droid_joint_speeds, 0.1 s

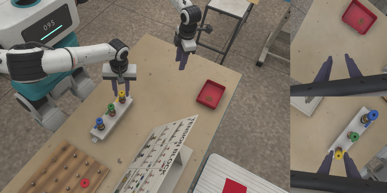R joints 113 -4 -117 87 -63 65 135, 404 69 88, 0 0 -100, -82 -57 0, 37. L joints 107 49 -111 79 103 -84 75, 534 338 130, 0 0 -100, 73 -68 0, 44. Torso joints 378. Base. Camera 801 -361 915, -30 48 -83, 82 58 3

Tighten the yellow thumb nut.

[-0.19, 0.09, 0.21, -0.01, -0.25, 0.20, -1.88, 0.71, 0.00, 0.00, 0.00, 0.00, 0.00, 0.00, 0.00, 0.66, 0.000, 0.000, 0.000, 0.00]
